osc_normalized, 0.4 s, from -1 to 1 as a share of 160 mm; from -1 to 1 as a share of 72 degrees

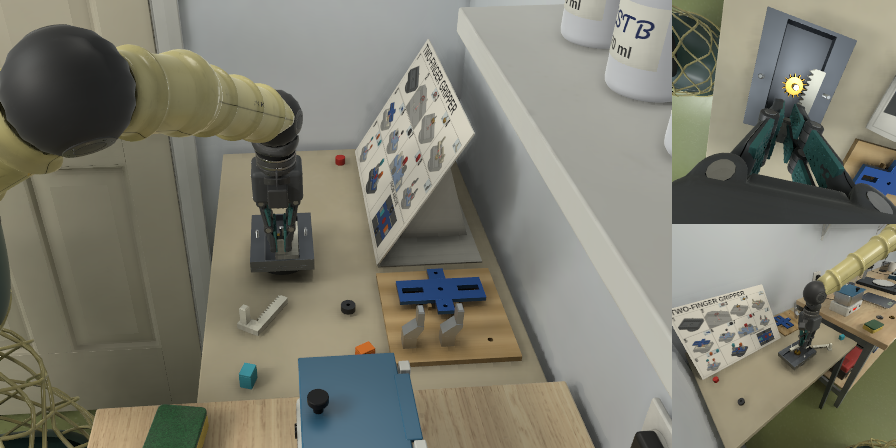R 662 -48 37, 0 7 -100, 100 -10 0, 11. Camera 578 -1078 774, 14 81 -57, 98 -18 0

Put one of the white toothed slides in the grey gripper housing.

[0.010, 0.001, -0.025, -0.042, -0.001, 0.000, 1.00]
